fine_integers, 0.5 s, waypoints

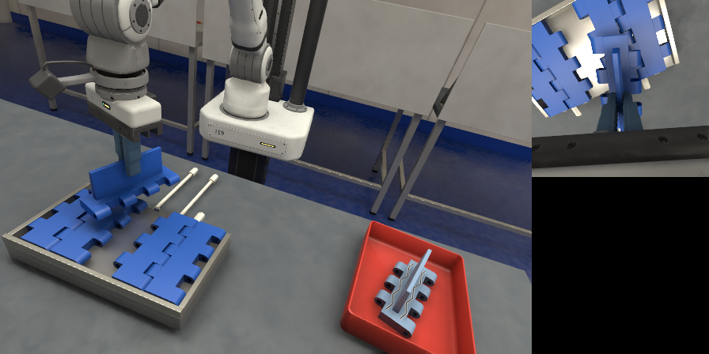R 637 -30 125, -2 0 -100, -40 -92 1, 7. Camera 1004 236 414, -83 -11 -55, -23 96 16
63738,-3007,12463,30678,-6396,-251,705

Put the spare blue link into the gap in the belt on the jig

69800,14,10735,31284,-1401,-193,4
